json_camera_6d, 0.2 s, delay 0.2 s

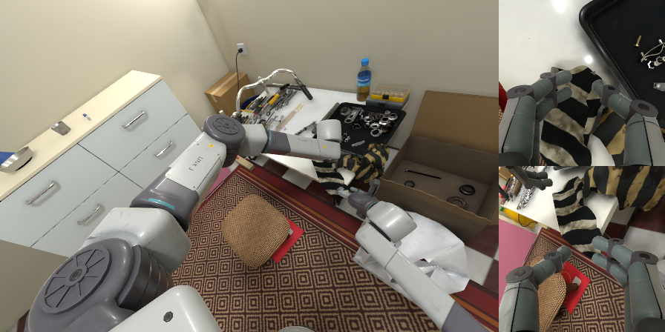R 365 94 723, 1 -21 98, 97 24 4, 25, tips 0 -22 145, 12 21 146, -12 20 146. L 330 -74 876, 27 17 95, 91 -38 -19, 25, tips 0 22 146, 12 -20 147, -12 -20 146. Camera 1124, -36 -60 -71
{"right": {"position": [0.365, 0.094, 0.723], "rotation": [0.240, -0.949, -0.203, 0.971, 0.236, 0.045], "gripper": 0.025, "thumb": [0.000, -0.022, 0.145], "index": [0.012, 0.021, 0.146], "middle": [-0.012, 0.020, 0.146]}, "left": {"position": [0.330, -0.074, 0.876], "rotation": [-0.327, -0.910, 0.255, 0.907, -0.378, -0.187], "gripper": 0.025, "thumb": [0.000, 0.022, 0.146], "index": [0.012, -0.020, 0.147], "middle": [-0.012, -0.020, 0.146]}}

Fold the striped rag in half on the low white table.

{"right": {"position": [0.361, 0.095, 0.695], "rotation": [0.135, -0.969, -0.205, 0.991, 0.133, 0.023], "gripper": 0.025, "thumb": [0.000, -0.021, 0.145], "index": [0.012, 0.021, 0.146], "middle": [-0.012, 0.021, 0.146]}, "left": {"position": [0.317, -0.083, 0.855], "rotation": [-0.311, -0.896, 0.316, 0.864, -0.406, -0.299], "gripper": 0.025, "thumb": [0.000, 0.021, 0.146], "index": [0.012, -0.020, 0.147], "middle": [-0.012, -0.021, 0.146]}}
